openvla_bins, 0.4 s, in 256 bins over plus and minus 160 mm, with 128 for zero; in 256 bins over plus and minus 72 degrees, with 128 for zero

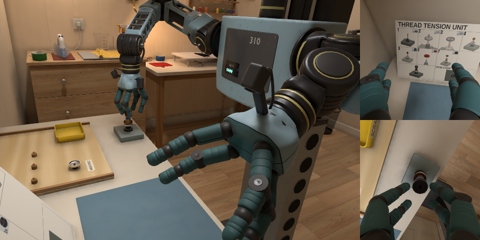R -169 -35 900, -5 92 39, 58 -29 76, 35, tips 19 -26 131, 19 25 131, -19 25 131, -19 -24 131. L 16 81 271, -76 58 -28, -55 -35 76, 112, tips 19 66 131, 19 -66 131, -19 -66 131, -19 66 131. Base. Camera 428, 6 -92 -38

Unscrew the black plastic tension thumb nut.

117 129 125 124 203 160 77 128 128 128 128 128 128 128 128 128 128 128 128 128 128 128 128 128 128 255 128 128 128 128 128 128 128 128 128 128 128 128 128 128 128
